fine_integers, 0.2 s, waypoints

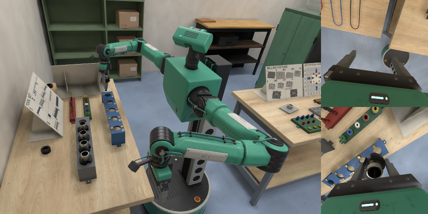R 477 -433 239, -1 0 -100, -42 -91 0, 62. L 437 546 307, 0 0 -100, 0 -100 0, 110. Base. Camera 640 979 960, -33 -76 -56, -94 34 9
47678,-43349,23851,30640,-6781,-96,6207,43655,54647,30657,31412,10,-22,11000,0,0,0

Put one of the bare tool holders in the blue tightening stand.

46783,-44708,22699,30565,-7013,-114,5209,43626,54679,30658,31411,13,-10,11000,-2,6,0
